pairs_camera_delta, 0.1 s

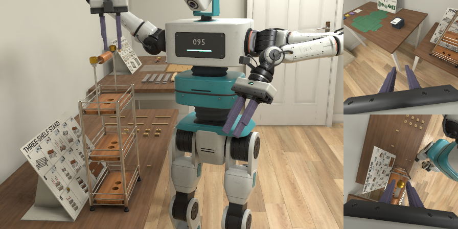R -215 -249 1397, 4 95 30, 100 -6 6, 38. L 178 49 1137, -49 87 -12, -60 -23 77, 32. Base. Camera 729, -4 -95 -31

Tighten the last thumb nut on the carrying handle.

R: position x=+0 y=+0 z=+0 rotation rx=-0.6 ry=-14.5 rz=-4.7 | L: position x=+0 y=+0 z=+0 | base forward=+0 left=+0 turn_left=+0.0
